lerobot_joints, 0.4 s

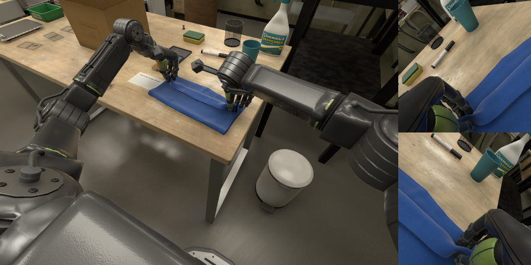R joints 88 -14 -94 60 -126 74 -104, 549 179 912, 0 1 -100, 100 8 0, 7, tips 15 34 124, 21 56 126, 4 58 126, -14 58 123, -29 58 110. L joints 45 52 -19 77 64 -75 -14, 572 440 914, 2 0 -100, -96 27 -2, 7, tips 15 -36 124, 21 -58 127, 4 -59 126, -13 -56 122, -30 -59 111. Torso joints 381. Camera 90 42 1344, 55 31 -78, 50 -87 0
{"right_j1.pos": 88.0, "right_j2.pos": -13.5, "right_j3.pos": -93.6, "right_j4.pos": 60.4, "right_j5.pos": -125.9, "right_j6.pos": 74.1, "right_j7.pos": -104.0, "right_grip.pos": 8, "right_thumb_x.pos": 15.2, "right_thumb_y.pos": 34.4, "right_thumb_z.pos": 124.1, "right_index_x.pos": 21.1, "right_index_y.pos": 56.1, "right_index_z.pos": 126.2, "right_middle_x.pos": 3.6, "right_middle_y.pos": 57.7, "right_middle_z.pos": 125.5, "right_ring_x.pos": -13.6, "right_ring_y.pos": 58.3, "right_ring_z.pos": 122.7, "right_little_x.pos": -29.2, "right_little_y.pos": 58.1, "right_little_z.pos": 110.3, "left_j1.pos": 44.7, "left_j2.pos": 52.5, "left_j3.pos": -18.8, "left_j4.pos": 76.9, "left_j5.pos": 64.2, "left_j6.pos": -75.0, "left_j7.pos": -14.3, "left_grip.pos": 8, "left_thumb_x.pos": 15.0, "left_thumb_y.pos": -35.7, "left_thumb_z.pos": 124.3, "left_index_x.pos": 21.1, "left_index_y.pos": -57.6, "left_index_z.pos": 126.7, "left_middle_x.pos": 4.0, "left_middle_y.pos": -58.7, "left_middle_z.pos": 125.5, "left_ring_x.pos": -13.3, "left_ring_y.pos": -56.1, "left_ring_z.pos": 122.4, "left_little_x.pos": -30.0, "left_little_y.pos": -58.8, "left_little_z.pos": 110.7, "t1.pos": 380.6}

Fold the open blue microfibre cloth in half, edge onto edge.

{"right_j1.pos": 88.0, "right_j2.pos": -13.5, "right_j3.pos": -93.6, "right_j4.pos": 60.4, "right_j5.pos": -125.9, "right_j6.pos": 74.1, "right_j7.pos": -104.0, "right_grip.pos": 44, "right_thumb_x.pos": 15.1, "right_thumb_y.pos": 18.2, "right_thumb_z.pos": 124.2, "right_index_x.pos": 21.1, "right_index_y.pos": 75.3, "right_index_z.pos": 125.7, "right_middle_x.pos": 4.5, "right_middle_y.pos": 75.8, "right_middle_z.pos": 125.6, "right_ring_x.pos": -12.2, "right_ring_y.pos": 75.5, "right_ring_z.pos": 121.2, "right_little_x.pos": -27.1, "right_little_y.pos": 78.1, "right_little_z.pos": 109.0, "left_j1.pos": 44.8, "left_j2.pos": 52.5, "left_j3.pos": -18.8, "left_j4.pos": 76.9, "left_j5.pos": 64.2, "left_j6.pos": -75.0, "left_j7.pos": -14.3, "left_grip.pos": 44, "left_thumb_x.pos": 14.8, "left_thumb_y.pos": -17.4, "left_thumb_z.pos": 124.7, "left_index_x.pos": 20.9, "left_index_y.pos": -75.7, "left_index_z.pos": 125.3, "left_middle_x.pos": 3.9, "left_middle_y.pos": -75.7, "left_middle_z.pos": 125.1, "left_ring_x.pos": -12.7, "left_ring_y.pos": -76.1, "left_ring_z.pos": 121.3, "left_little_x.pos": -28.0, "left_little_y.pos": -78.2, "left_little_z.pos": 109.2, "t1.pos": 380.6}
